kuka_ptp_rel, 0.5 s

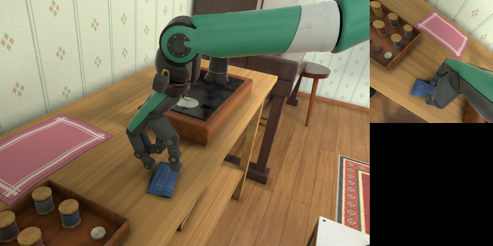R joints 70 47 31 -2 -68 19, 349 -650 38, 1 44 -90, 5 -89 -44, 15, tips 21 33 154, 23 83 155, 9 54 92. Camera 773 -415 424, -79 -36 -50, -46 89 8

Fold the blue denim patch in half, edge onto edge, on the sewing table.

PTP_REL {A1 -0.06, A2 -3.16, A3 7.71, A4 -1.40, A5 1.31, A6 0.30}
GRIP(15.8)
